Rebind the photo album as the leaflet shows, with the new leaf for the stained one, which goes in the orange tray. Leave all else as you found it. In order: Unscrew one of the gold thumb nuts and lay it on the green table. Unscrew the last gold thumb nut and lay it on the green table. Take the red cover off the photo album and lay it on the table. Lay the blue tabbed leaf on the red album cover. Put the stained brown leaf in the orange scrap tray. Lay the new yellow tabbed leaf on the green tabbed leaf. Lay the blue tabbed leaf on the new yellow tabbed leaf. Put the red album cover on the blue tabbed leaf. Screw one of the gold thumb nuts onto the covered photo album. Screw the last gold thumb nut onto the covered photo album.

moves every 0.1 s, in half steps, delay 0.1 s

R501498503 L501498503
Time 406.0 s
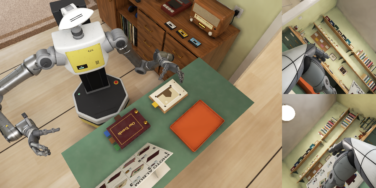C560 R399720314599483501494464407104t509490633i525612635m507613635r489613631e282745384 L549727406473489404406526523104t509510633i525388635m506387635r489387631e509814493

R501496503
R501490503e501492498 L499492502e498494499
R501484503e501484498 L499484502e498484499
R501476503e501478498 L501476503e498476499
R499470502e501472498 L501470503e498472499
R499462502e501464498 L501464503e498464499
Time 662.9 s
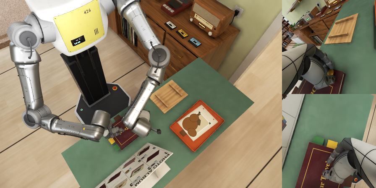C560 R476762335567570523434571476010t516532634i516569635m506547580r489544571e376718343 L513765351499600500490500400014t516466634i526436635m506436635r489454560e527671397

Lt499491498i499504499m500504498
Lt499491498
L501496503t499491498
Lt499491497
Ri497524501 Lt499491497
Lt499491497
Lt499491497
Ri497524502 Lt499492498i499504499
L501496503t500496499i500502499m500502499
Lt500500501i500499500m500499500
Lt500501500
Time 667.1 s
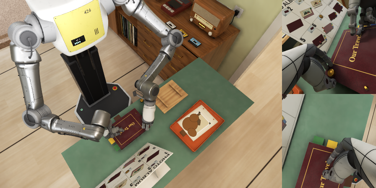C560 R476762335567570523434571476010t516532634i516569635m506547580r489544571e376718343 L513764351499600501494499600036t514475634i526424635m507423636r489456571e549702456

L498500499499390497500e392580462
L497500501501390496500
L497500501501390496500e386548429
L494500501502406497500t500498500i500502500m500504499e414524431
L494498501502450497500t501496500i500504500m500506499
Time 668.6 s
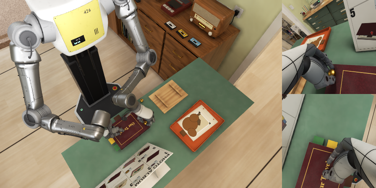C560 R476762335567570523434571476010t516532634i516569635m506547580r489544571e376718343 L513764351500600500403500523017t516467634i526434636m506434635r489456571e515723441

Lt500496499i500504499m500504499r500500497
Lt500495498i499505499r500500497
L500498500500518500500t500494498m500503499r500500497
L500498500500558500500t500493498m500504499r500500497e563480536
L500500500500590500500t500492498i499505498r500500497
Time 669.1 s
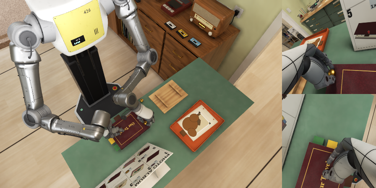C560 R476762335567570523434571476010t516532634i516569635m506547580r489544571e376718343 L513764351500600500406500534015t516466634i525434636m507435635r489456567e516723442

Ri497524502 L501500503499602502500t500491498i500506498r500499497e606450558
L501498503499606502500t500490497m500505498r500499497
L499498502499606502500t500489497i499507498r500499497e600424537
L499500502499606504500t500489497
L499500502501604506500t500489497r500499498
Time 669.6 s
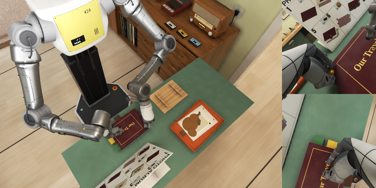C560 R476762335567570523434571476010t516532634i516569636m506547580r489544571e376718343 L513764351502600500476500597014t516465634i526434635m507436635r489455562e543708454

L496500502499602504500t500489497e577376463
L496500502499594504500t500490497m500506497r500498499
L496498502502586504500t500489497
Ri496523501 L498498503502568504500t500489497
L502498501501548503500t500488497i499505499
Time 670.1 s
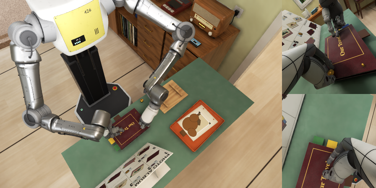C560 R476762335567570523434571476010t516532634i516570636m506547580r489544571e376718343 L513764351501600500560500580014t516466634i526436635m507436635r489453560e561674442

L503498499500538500500t500489497e483422423
L502498501501536498500t500489497i499506498e487486469
L499498502503538499500t500490497
L500498500503548499500t499490497e487560505
L502498501503572499500t499490497
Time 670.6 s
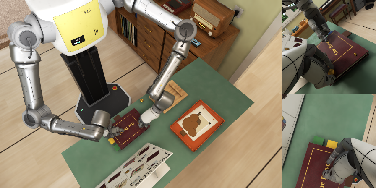C560 R476762335567570523434571476010t516532634i516569635m506547580r489544571e376718343 L513764351500600499586500551014t516465634i526434636m507435635r489453560e559660428

L499498502503592499500t499490497
L499498502502602501500t499491498i498508498e441532428
L499500502502606501500t499491498
L499500502503606499500t499491497
L501498503504592498500t499490497e426506425
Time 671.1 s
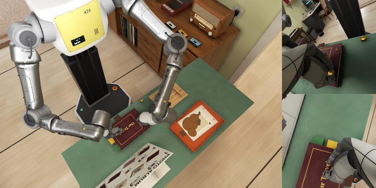C560 R476762335567570523434571476010t516532634i516569635m506547580r489544571e376718343 L513764351499600498594500465014t516465634i526434636m507435635r489453560e547671416

L501498503504554498500t499490497
Lt499490497
Ri497524502 Lt499490497m500505499
Lt499490497
Lt499493498i499505498m500503499
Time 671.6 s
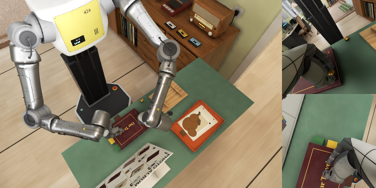C560 R476762335567570523434571476010t516532634i516569635m506547580r489544571e376718343 L513764351499600500577501436014t516465634i526434636m507436635r489453560e538672406

Lt500498500i500501500m500501499
Lt500501500i500499500m500500499
Lm500499500
Lt500501500i500499500m500499500
Li500499500m500499500
Lt499503500i500496500m500496500
Lt499508500i500492500m500490500r500502504
Lt498510500i500490500m500485500r500503507
Lt499508500i500491499m500489500r500503507
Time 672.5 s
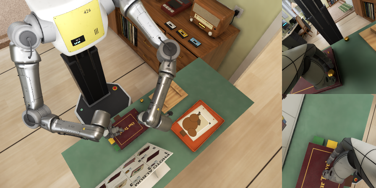C560 R476762335567570523434571476010t516532634i516569636m506547580r489544571e376718343 L513764351500600500577501436025t515470634i526429636m507430635r489454561e538672406

Lm500496500r500501506
Li500498500r500500504
L499496502r500500503
L499484502
L500474507498498499500
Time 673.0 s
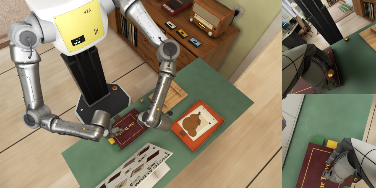C560 R476762335567570523434571476010t516532634i516569636m506547580r489544571e376718343 L513764351500600500577501436042t514478634i526420636m507420635r489456570e538672407

L498470528500492500500
Ri496524501 L497474551500482500500
L492486575500474500500e566480570
L490496593501468503500e569484584
L489498597501466503500e563488592
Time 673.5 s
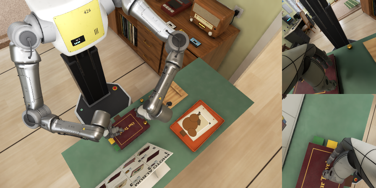C560 R476762335567570523434571476010t516532634i516569635m506547580r489544571e376718343 L512758358501600500583499444042t514478634i526420636m507421635r489456571e550666418

L488500599501466503500e556486595
L488500599501466503500e548488593
L488500591502468501500
L490500571501474503500
L493500549501470503500
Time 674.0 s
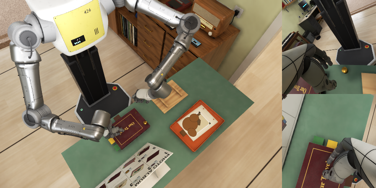C560 R476762335567570523434571476010t516532634i516570635m506547580r489544571e376718343 L509757385501600500596499473042t514478634i526420636m507421635r489456571e565661443

L496502524502440501500
Ri497523502 L501502506500412500500
L501502503500404500500e510524599
L496500502499406502500e492570621
L494500501497406501500
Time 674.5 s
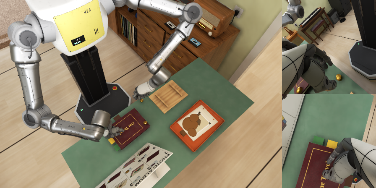C560 R476762335567570523434571476010t516532634i516569636m506547580r489544571e376718343 L508758393501600502593499537042t514478634i526420636m507421635r489456571e569662464

L497500501496404499500
L498502499496402499500
L500504500497398498500
Ri496523501 L501502498498398496500
L501502498498396496500
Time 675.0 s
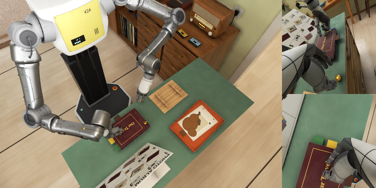C560 R476762335567570523434571476010t516532634i516570636m506547580r489544571e376718343 L507758393498600501528499596042t514478634i526420636m507421635r489456571e554694494

L500504500499398494500
L500504500501398496500
L498502499501398496500e367598457
L497502501502398497500
Ri497522501 L497502501502398497500e372568424
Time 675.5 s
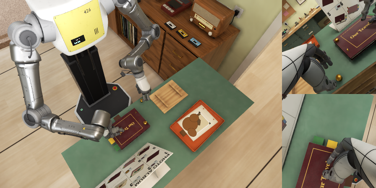C560 R476762335567570523434571476010t516532634i516570635m506547580r489544571e376718343 L508758393498600499437500578042t514478634i526420636m507421635r489456571e520725496

L497504501502404497500e373552420
L497510501505440496500e403532448
L497518501e448512481
L499520502
L499518502
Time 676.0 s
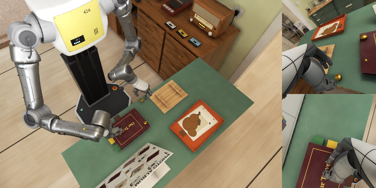C560 R476762335567570523434571476010t516532634i516569635m506547580r489544571e376718343 L508760393500600500403500524042t514478634i526420636m507421635r489456571e493737482

Ri496523502 L499512502
hold
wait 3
Ri497522502
L500500500
L501500498
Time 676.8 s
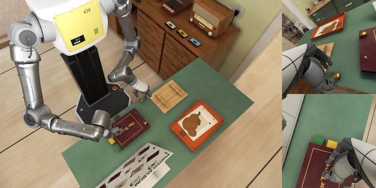C560 R476762335567570523434571476010t516532634i516569635m506547580r489544571e376718343 L508763393500600500403500524042t514478634i526420636m507421635r489456571e492737483

hold
L500500500
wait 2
L499512502t500498500i500502500
L501526503t500494499i500504499m500502500r500500499
L502534501t500498500i500502500r500500501
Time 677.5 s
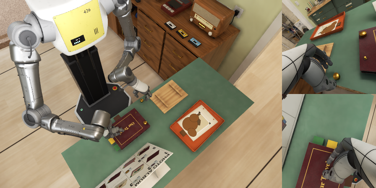C560 R476762335567570523434571476010t516532634i516569636m506547580r489544571e376718343 L508764393500600501403500524041t514478634i526421636m507421635r489456571e492737483

L502534501t500496500i500503500r500500499
L501526503t500502500i500499500r500500501
L499516502
L499508502t500502500
hold
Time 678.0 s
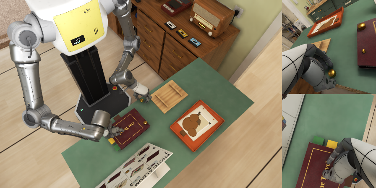C560 R476762335567570523434571476010t516532634i516569636m506547580r489544571e376718343 L508772393500600501403500524036t514475634i526423635m507422635r489456571e491737485

hold
L500498500t500499500i500501500
Ri496523501 Lt501496500i500504500m500504500
hold
Lt501496500i500504500m500504500
Lt500497500i500504500m500504500
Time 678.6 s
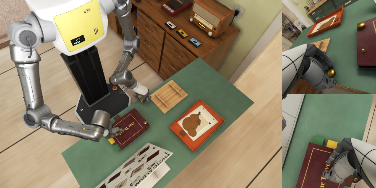C560 R476762335567570523434571476010t516532634i516569635m506547580r489544571e376718343 L508772393500600501403500524031t515473634i526426635m507426635r489456572e491737485

Lt500497500i500504500m500504500
Lt500497500i500504500m500504500
Lt500497500i500504500m500504500
Lt500497500i500504500m500504500
Lt500497500i500504500m500504500
